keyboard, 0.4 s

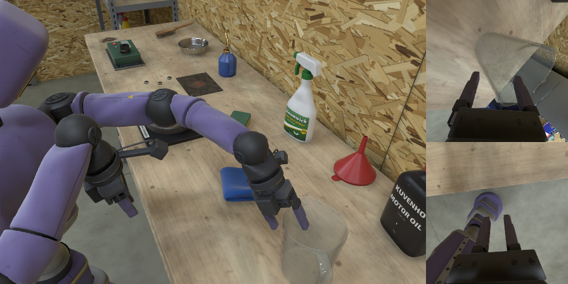R -157 465 428, 25 96 12, 40 1 -92, 22. L 146 538 444, 44 86 -26, 75 -51 -42, 58. Camera 659, 0 60 80, 100 1 0

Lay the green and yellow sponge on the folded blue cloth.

L> a2 f1 w1
